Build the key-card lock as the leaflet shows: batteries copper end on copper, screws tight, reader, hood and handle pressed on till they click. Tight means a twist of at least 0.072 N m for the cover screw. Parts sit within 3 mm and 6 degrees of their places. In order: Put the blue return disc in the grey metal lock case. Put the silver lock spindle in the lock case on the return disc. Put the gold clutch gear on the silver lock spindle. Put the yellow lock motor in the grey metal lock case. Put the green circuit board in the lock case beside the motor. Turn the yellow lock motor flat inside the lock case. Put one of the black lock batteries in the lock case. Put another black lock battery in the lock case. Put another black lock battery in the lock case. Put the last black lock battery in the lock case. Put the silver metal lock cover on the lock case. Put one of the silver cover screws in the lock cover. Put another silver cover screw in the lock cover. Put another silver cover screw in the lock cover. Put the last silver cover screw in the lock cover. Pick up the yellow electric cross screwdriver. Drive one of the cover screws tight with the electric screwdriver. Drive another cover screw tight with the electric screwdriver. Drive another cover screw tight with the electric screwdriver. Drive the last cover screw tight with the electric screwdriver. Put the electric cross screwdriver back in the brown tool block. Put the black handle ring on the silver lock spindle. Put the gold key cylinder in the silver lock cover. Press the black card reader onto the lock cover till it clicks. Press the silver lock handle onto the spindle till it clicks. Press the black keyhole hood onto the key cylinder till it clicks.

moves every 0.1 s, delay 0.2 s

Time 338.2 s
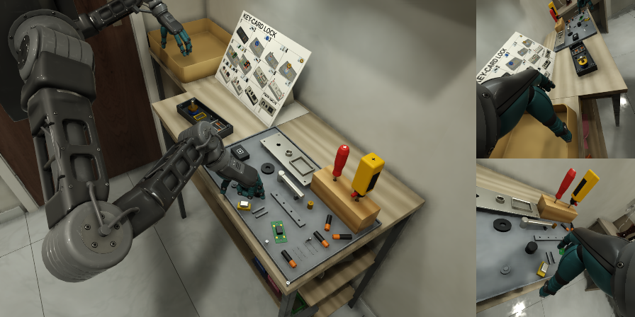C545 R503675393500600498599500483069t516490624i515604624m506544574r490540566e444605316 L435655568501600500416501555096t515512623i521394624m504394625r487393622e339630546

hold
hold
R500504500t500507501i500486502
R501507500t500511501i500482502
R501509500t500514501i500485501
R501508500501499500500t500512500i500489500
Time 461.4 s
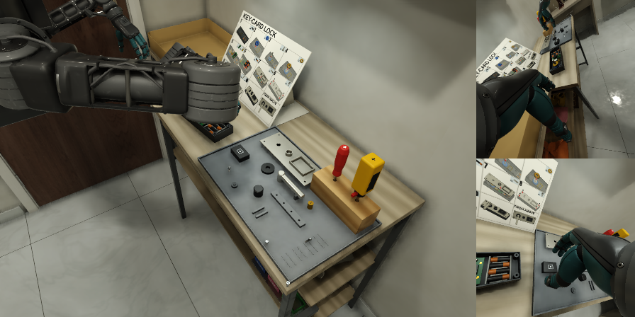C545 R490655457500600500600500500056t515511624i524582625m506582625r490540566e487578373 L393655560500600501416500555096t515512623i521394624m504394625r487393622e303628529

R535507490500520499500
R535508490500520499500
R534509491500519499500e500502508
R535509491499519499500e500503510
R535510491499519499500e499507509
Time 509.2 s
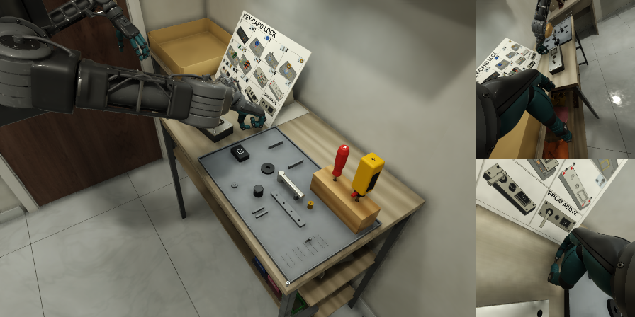C545 R513692484502600491598500520007t518531607i518562608m506544566r490541559e478603401 L393655560500600501416500555096t515512623i521394624m504394625r487393622e303627529

R495500510500520499500
R494500510500520500500
R494500508500520500500
R494500508500520499500
R494501508500520499500
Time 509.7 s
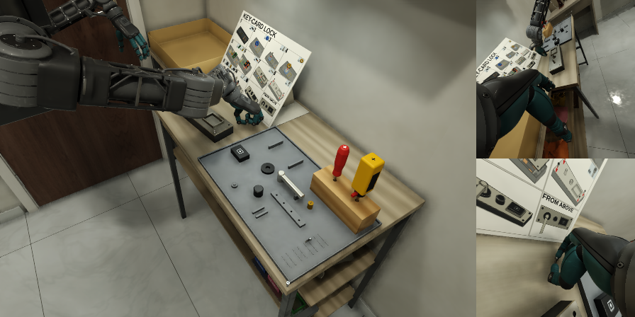C545 R509692489498600491599500483007t518531607i518562608m506544566r490541559e470606415 L393655560500600501416500555096t515512623i521394624m504394625r487393622e303627529

R493501508500519500500
R494499508500519500500
R494500507500519499500
R494501507500518499500
R496503505500512500500
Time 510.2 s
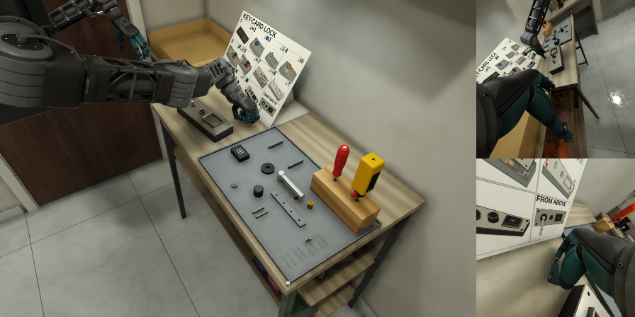C545 R506693492496600492586500450007t518531607i518562608m506544566r490541559e457608430 L393655560500600501416500555096t515512623i521394624m504394625r487393622e303627529

R498503502500506500500e460495531
Re474497519
hold
hold
R501500500500500499500
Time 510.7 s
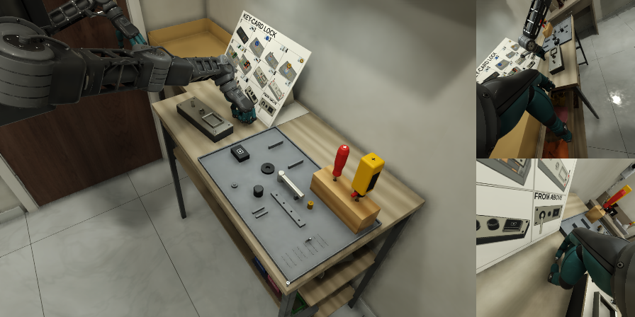C545 R504695493494600493580500440007t518531607i518562608m506544566r490541559e441606443 L393655560500600501416500555096t515512623i521394624m504394625r487393622e303627529

hold
hold
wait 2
Ri501495498
Rt500505498i501493497m500500499r500501498
Rm500501498
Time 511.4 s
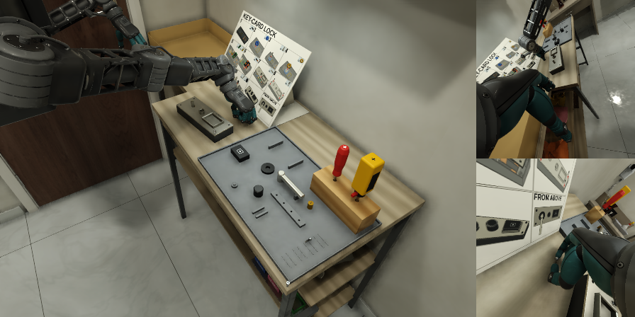C545 R504695493495600493580500440007t518531607i518562608m506544566r490541559e441606443 L393655560500600501416500555096t515512623i521394624m504394625r487393622e303627529

Ri502492496m501501497r500501498
Rt500506497r500501498
hold
hold
R499502498e521505484
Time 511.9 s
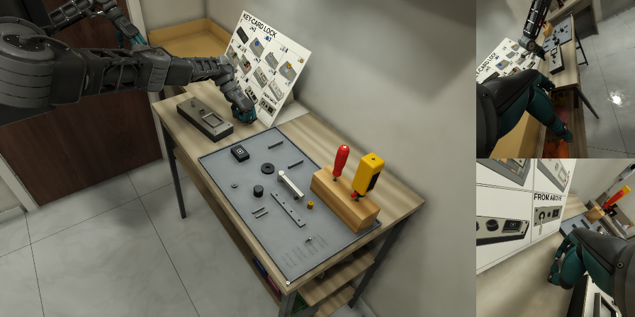C545 R504695493495600493580500440007t518531607i519561608m507545563r490543556e441606443 L393655560500600501416500555096t515512623i521394624m504394625r487393622e303627529

R497502494e537509470
R498502491e529508476
R498502496
R498502501500500501500
Rt500505498i500494498
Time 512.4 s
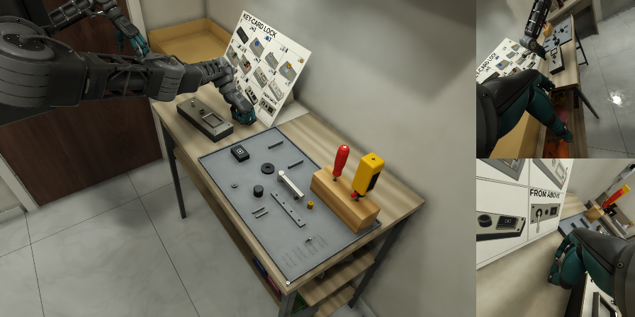C545 R504695491496600493580499440007t517531607i519561608m507545563r490543556e452609434 L394655560500600500416500555096t515512623i521394624m504394625r487393622e303627529

Rt500501499i500498499
Rt500499500i500501500
Rt500496501i500503500
Rt500494501i500505500
Rt500494500i499507500m500499505r500498504
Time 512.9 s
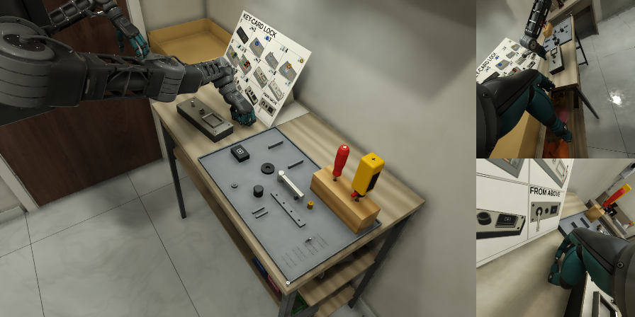C545 R503695492495600493580500440008t517530607i518562608m507545563r490543556e451609435 L393655560500600501416500555096t515512623i521394624m504394625r487393622e303627529

Rm499500506r500499505
Rt500498499m499500506r500499505
Rm500500505r500499505
Rt500501500m500499505r500499505
Rr500499504
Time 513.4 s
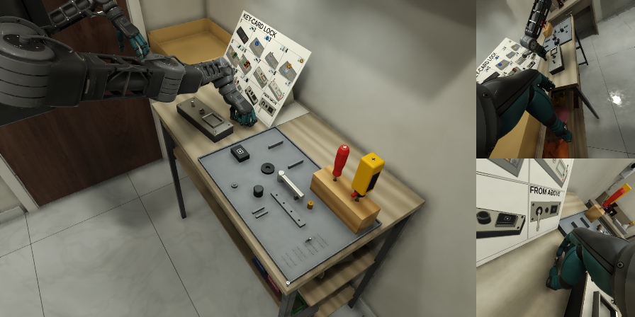C545 R503695492495600493580500440018t517524606i517569608m506545570r490542561e451609435 L393655560500600501416500555096t515512623i521394624m504394625r487393622e303627529

hold
hold
R500486500
R501474500
R503478499
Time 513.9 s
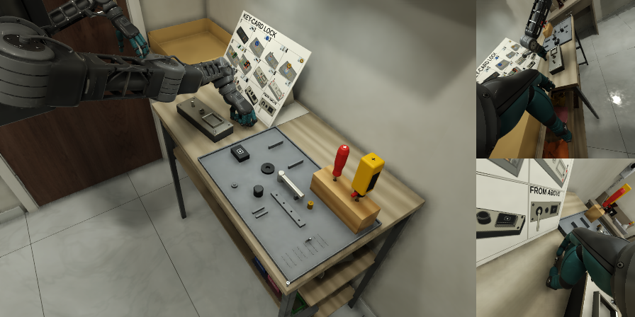C545 R503694492495600493580500440017t517525607i517569608m506544574r490540566e453609433 L393655560500600501416500555096t515512623i521394624m504394625r487393622e303627529

R501491499
hold
hold
hold
R500500501e498504500
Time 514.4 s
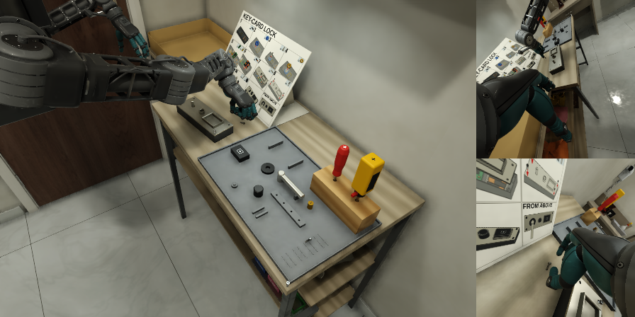C545 R504688492495600493580500440017t517525607i517569608m506544574r490540566e458607430 L393655560500600501416500555096t515512623i521394624m504394625r487393622e303627529

Re495509499
Re493511498
Re493511498
Re492511499
R500499501e492510499
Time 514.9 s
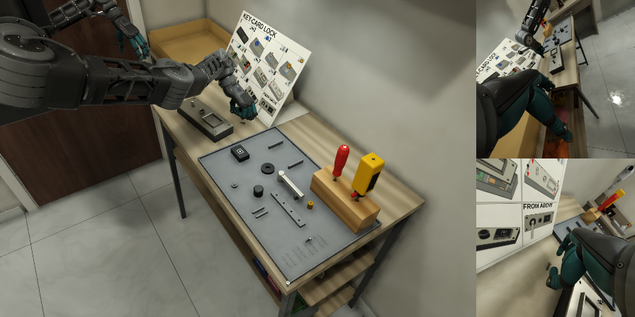C545 R504688492495600493580500440017t517525607i517569608m506544574r490540566e456611429 L393655560500600501416500555096t515512623i521394624m504394625r487393622e303627529

Re491509500
Re491509500
Re491509501
hold
hold
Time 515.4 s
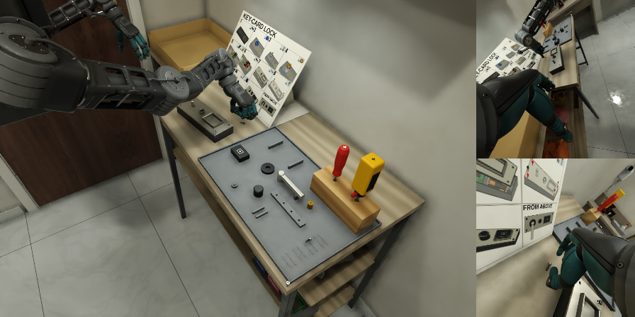C545 R504688492494600492580500440017t517525607i517569608m506544574r490540566e451616429 L393655560500600501416500555096t515512623i521394624m504394625r487393622e303627529

hold
hold
R500500500501499500500t500501500i500499500
R501500500503493500500t500501499i500498499
R501500498505486500500t500504499i500496499m500500499r500500498e516515468
R501500496507483501500t500501500i500499500m500500501r499500500
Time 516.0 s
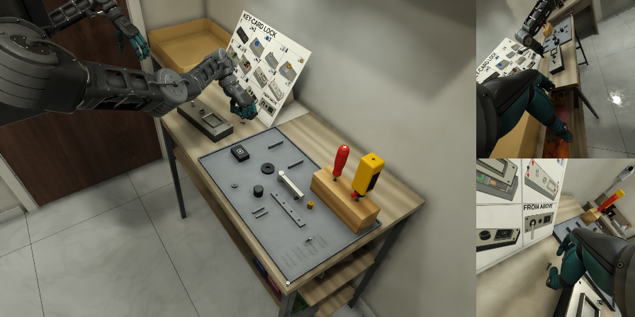C545 R504688492495600493581500441016t517525607i517569608m506544574r490540566e452618427 L393655561500600501416500555096t515512623i521394624m504394625r487393622e303627529

R501501496507482502500t500502499i500498499m500500499r500500499
R501501498507482502500t500499500i500499500m500500501r500500501
R501500498507482501500t500502499i500497499m500500499r500500499
R502500497507483501500t500500501i500500501m500500501r500500501
R502500497507483501500t500503500i500497500m500500499r500500499
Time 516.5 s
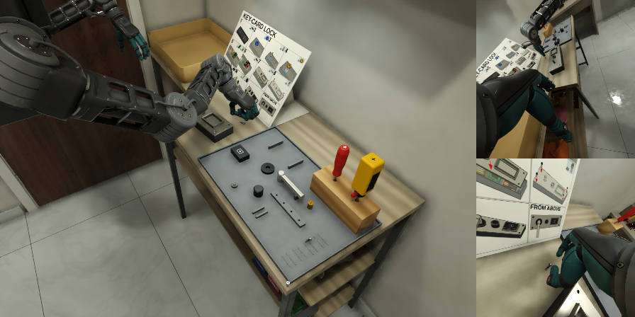C545 R505688491494600504595507469012t517527606i517566607m506543574r490540565e459625408 L393655560500600501416500555096t515512623i521394624m504394625r487393622e303627529

R502500498507482502500t500500501i500501501m500500501r500500501
R502499498507482502500
R502499497507482501500
R502500497508483501500
R502501498508483501500
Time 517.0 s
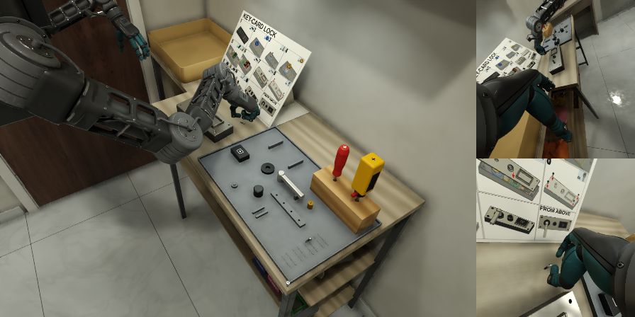C545 R506687490489598514599511502011t517528607i518566608m506543574r490540566e463627393 L393655560500600501416500555096t515512623i521394624m504394625r487393622e303627529

R503500498507482501500
R503500498507482502500
R503500498507483502500
R503500498507483501500
R502500498507482501500
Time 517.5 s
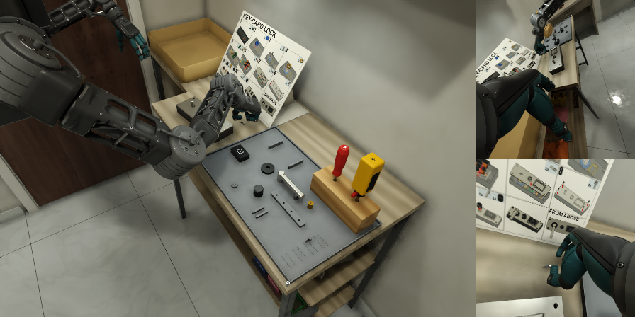C545 R507687489481596522593510535011t517528607i518566608m506543574r490540566e466627383 L393655560500600501416500555096t515512623i521394624m504394625r487393622e303627529

R503500498507482501500
R503500498507483501500
R503500498507483502500
R503500498507483501500
R503499498505488501500
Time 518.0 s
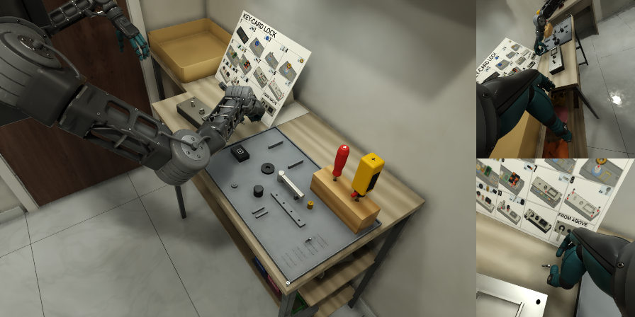C545 R508687489472592526577505564011t517528607i518566608m506543574r490540566e469623378 L393655560500600501416500555096t515512623i521394624m504394625r487393622e303627529

R501500499503493501500
hold
R499500500501499500500
hold
R500500500
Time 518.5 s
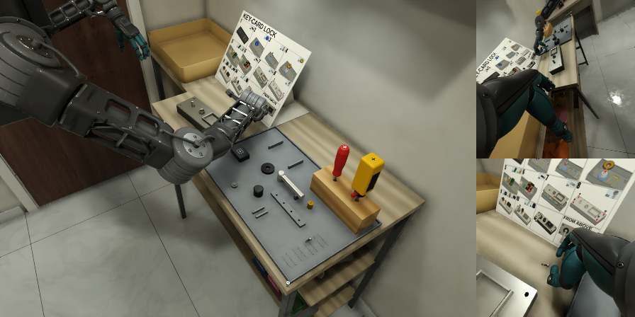C545 R509687488467590527566502575011t517528607i518566608m506543574r490540566e470622378 L393655560500600501416500555096t515512623i521394624m504394625r487393622e303627529

hold
hold
hold
R498505503500498500500t500501500i500499500
R495509506500497500500t500503499i500497499m500500499r500500499
R494512508501496500500t500501500i500499500m500501500r501500500
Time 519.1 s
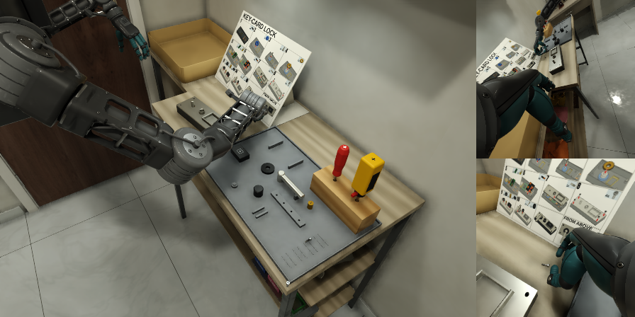C545 R508688489466590527565501576011t517529607i518565608m506543574r490540566e469623379 L393655560500600501416500555096t515512623i521394624m504394625r487393622e303627529

R495512507501497499500t500502499i500498499m500500499r500500499
R497513505501498499500t500499500i500500501m500500501r500500501
R499513502500499500500
R499510501t500499500
R500506500i500500499
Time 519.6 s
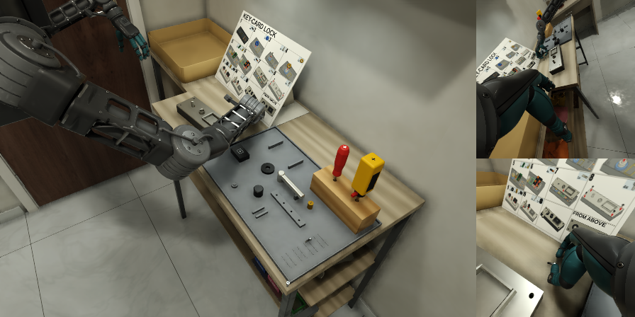C545 R506694492465590527561500579009t517530606i518564608m506543574r490540566e467625384 L393655560500600501416500555096t515512623i521394624m504394625r487393622e303627529

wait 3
R500501500t500500501
hold
Ri500500501
Rt499505501i500496501
Rt499505500i500495500
Ri501495500
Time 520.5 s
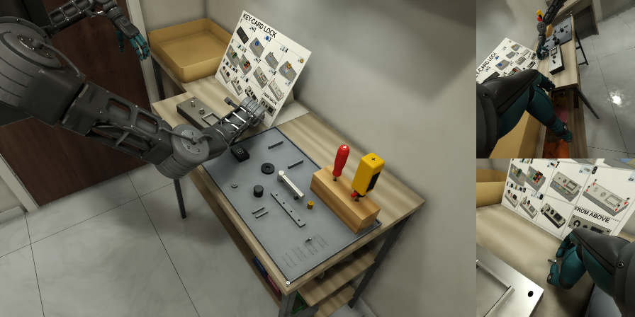C545 R506695492465590527562500579008t518530607i518564608m506543574r490540566e467625384 L393655560500600501416500555096t515512623i521394624m504394625r487393622e303627529

Ri501495500
Ri501495500
R500499500t500502500i500495500
R500497500t500503500i500495500
R500493500t500499500i500499500e504495497
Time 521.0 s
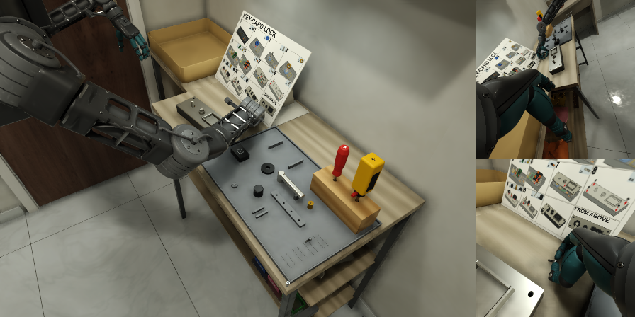C545 R506695492465590527562500579000t518535606i519556608m506544574r490540566e467625384 L393655560500600501416500555096t515512623i521394624m504394625r487393622e303627529

R500490500t500501499i500498498m500500498r500500498
R500490500t501502498i501497497m500500497r500500497
R499491500t501504498i501496498m500500497r500500497
Rt500503499i500497499m500500497r500500497
R500497500i500498499m500500497r500500497
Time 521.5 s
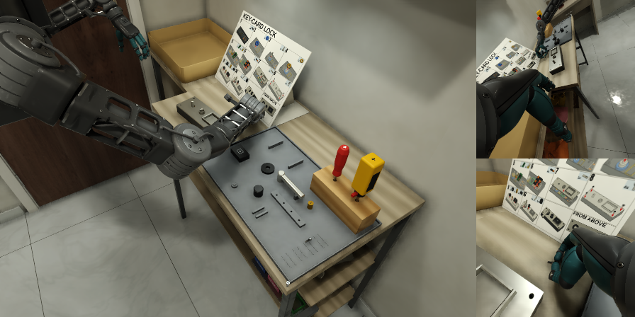C545 R506691492465590527562500579000t518535606i519554607m506544572r490540564e468623382 L393655560500600501416500555096t515512623i521394624m504394625r487393622e303627529

R501499500m500500497
Rr500501498
Rt500502499r500501499
hold
hold
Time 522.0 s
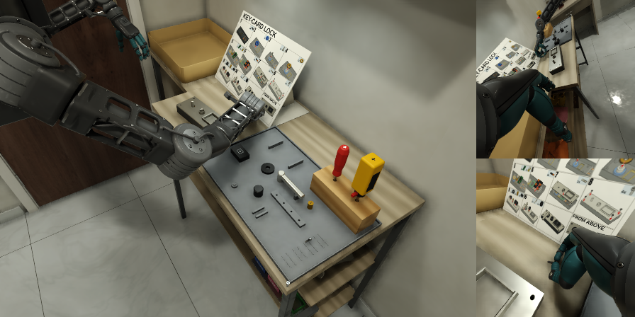C545 R506690492465590527562500579000t518535606i519554608m506544568r490541560e469623382 L393655560500600501416500555096t515512623i521394624m504394625r487393622e303627529

R487482505497495494500 L520501495497496495500
R473464510493491488500 L540503490494491489500
R468456512491490485500 L550505487492490487500
R468462511491490485500 L549508487493490487500
R466471513491489486500t500503499i501497499 L547511488494490487500
